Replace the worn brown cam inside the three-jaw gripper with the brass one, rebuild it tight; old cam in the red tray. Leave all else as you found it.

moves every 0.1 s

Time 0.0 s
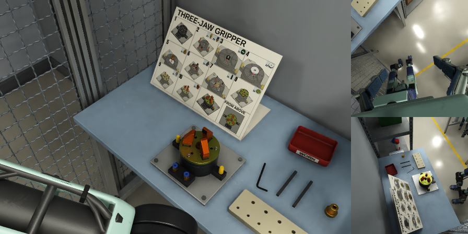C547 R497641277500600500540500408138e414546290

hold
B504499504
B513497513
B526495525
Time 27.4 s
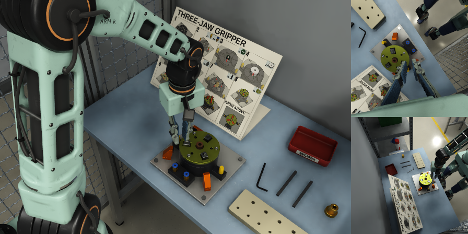C547 R506676395499600500406500465018e462550342

R513512490500542500500
R511510491500537500500
R509508493500530500500
R507509495499522499500
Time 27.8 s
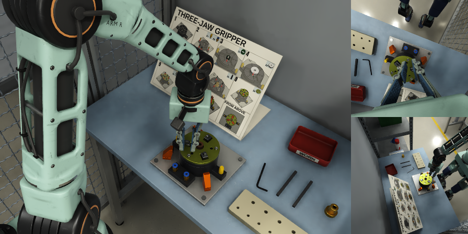C547 R510680391499600500401499516018e463551346

R504511497499514499500
R502515498500507500500
R501516499
R500512500
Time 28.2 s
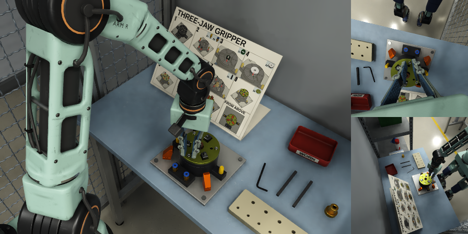C547 R511686391499600500403499525018e465553351

R499508501
R499505501
R500504500
R500503500
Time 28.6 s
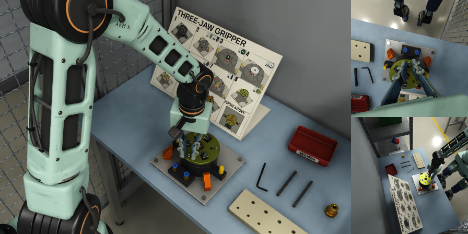C547 R511688391499600500403499525018e465554352

R500502500
hold
hold
R500500500500500500482
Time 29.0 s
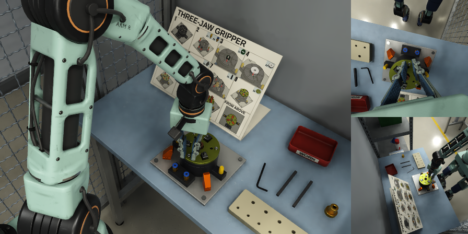C547 R511689391500600500403499525018e466554353

hold
hold
hold
hold
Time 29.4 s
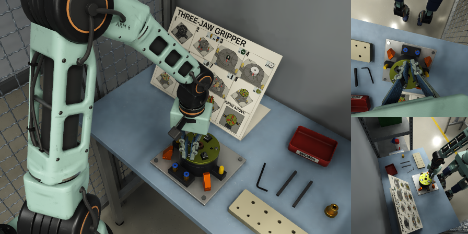C547 R511689391500600500403500525009e466554353

hold
R499501500500498500500
R499501500500481500500
R500501500500459500500
R500501500500447500500
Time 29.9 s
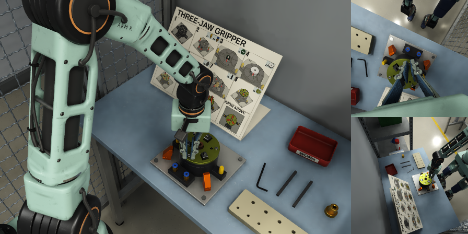C547 R511689391500600500400500496009e467554351

R500501500500444500500
R499501500500444500500
R499501500500444500500
R499501499500443500500
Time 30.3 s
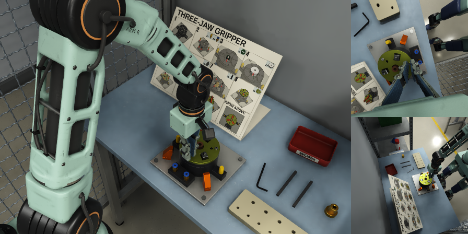C547 R511689391500600500435500424009e470553348

R499501499500443501500
R499501499499443501500
R499501499499444500500
R499501499500444500500
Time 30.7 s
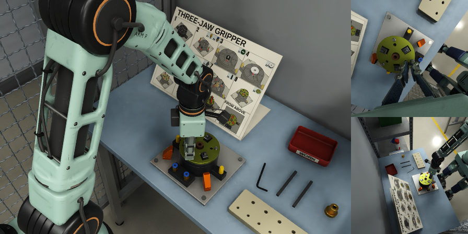C547 R511689391500600500515500401009e474553345

R499501499500445500500
R499501499499444500500
R499501499499444500500
R499501499499445501500
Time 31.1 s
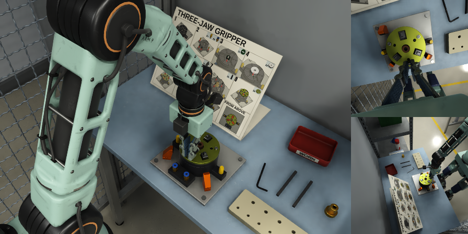C547 R511688391501600500583499444009e477553343

R499501499499444501500
R500501499500444500500
R500501499500444500500
R500501499500444500500
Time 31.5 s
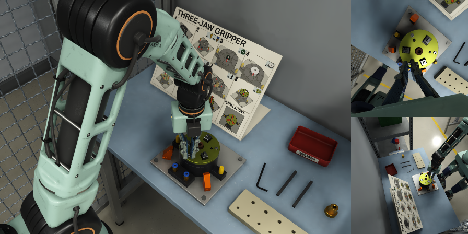C547 R511688391501600501597499524009e481553340

R500501499499444500500
R500501499500444500500
R500501499500444500500
R500501499500444500500
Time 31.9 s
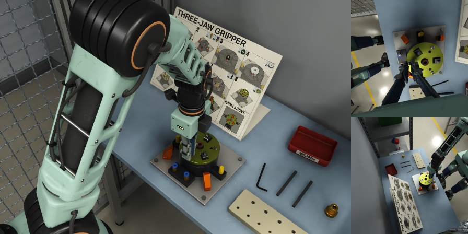C547 R511688391500600501547499588009e485554337

R500501499500445500500
R500501499500444500500
R500501499500445500500
R500501499500463500500
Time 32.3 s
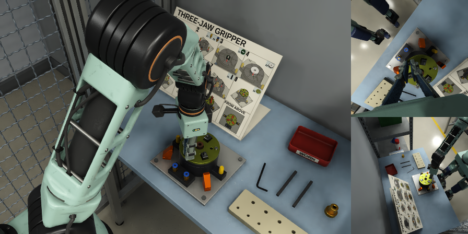C547 R511688391500600501467499594009e490555333

R500501499500485500500
hold
hold
R500501500499500500515
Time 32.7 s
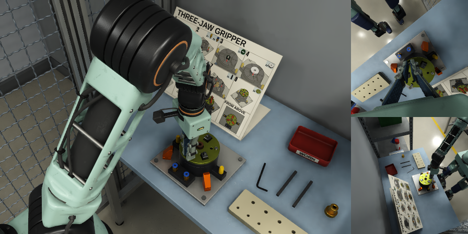C547 R511688391500600501454499589009e491555332

R500500500499504500507
R500500500500524500500
R500499500500544500500
R500499500500553500500
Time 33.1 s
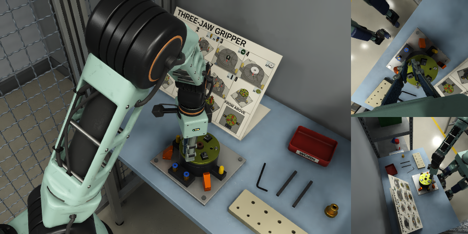C547 R511688391500600500486500599016e489555334

R501500500500556500500
R500500499500556500500
R500500500500556500500
R500500500500555500500
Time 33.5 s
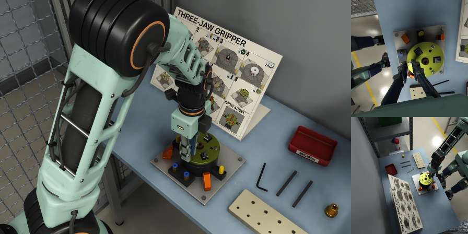C547 R511688391500600500565500576016e484554338

R500500500500555500500
R500500500500555500500
R500500500500555500500
R500500500500555500500
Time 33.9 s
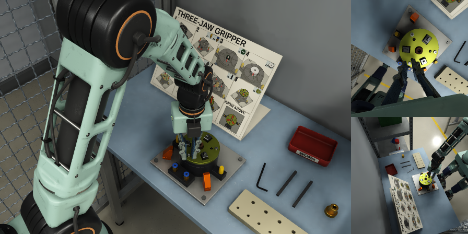C547 R511688391500600500600500503016e480553341

R500500500500555500500
R500500500500556500500
R500500500500556500500
R500500500500555500500
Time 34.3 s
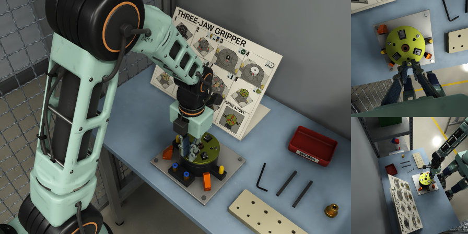C547 R511688391500600500569500428016e476553343

R500500500500556500500
R500500500500555500500
R500500500500555500500
R500500500500555500500
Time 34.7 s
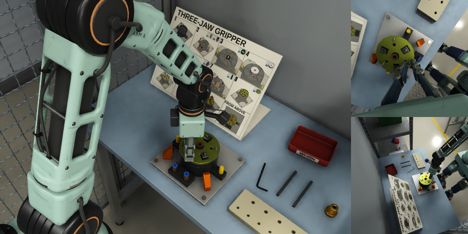C547 R511688391500600500493500400016e473553346

R500500500500555500500
R500500500500555500500
R500500500500556500500
R500500500500556500500
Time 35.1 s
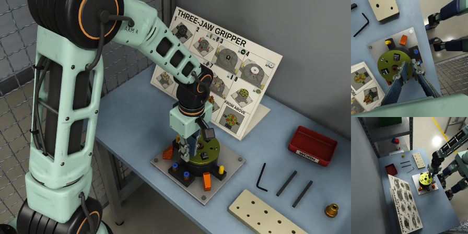C547 R511688391500600500421500439016e469553349

R500500500500555500500e495501505
R500500500500555500500
R501500500500552500500
R500501501500533500500
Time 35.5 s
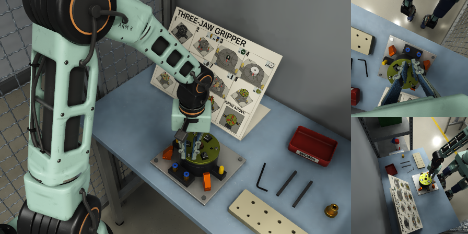C547 R511688391500600500401500515016e466554352

R500502500500512500491
hold
R500501500500495500500
R500501501500476500500
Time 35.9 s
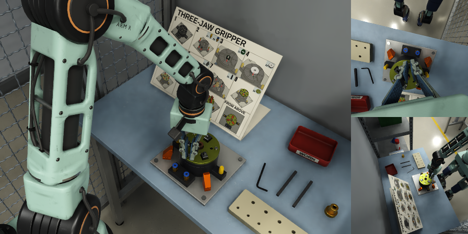C547 R511689391500600500403500523009e466554352

R500501501500456500500
R500501501500446500500
R500501501500443500500
R499501501500443500500
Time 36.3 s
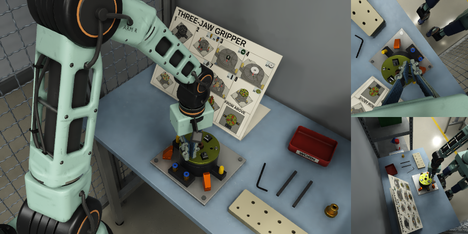C547 R511689391500600500412500453008e469553350

R499501500500443500500
R499501500500443501500
R498501500500444501500
R498501500500444501500
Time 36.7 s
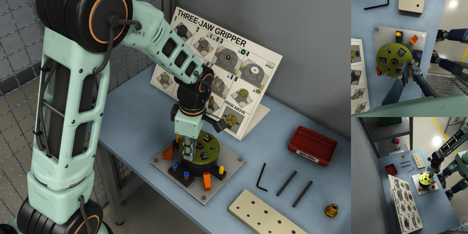C547 R512688391500600500467500406008e473553347

R498501500500444501500
R498501499500443501500
R498501499500443500500
R498501499500443500500
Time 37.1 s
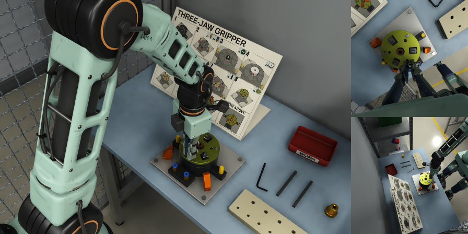C547 R512688391501600500557500418008e476553344

R498501498499445500500
R498501498499444501500
R499501498499444501500
R499501497499443500500
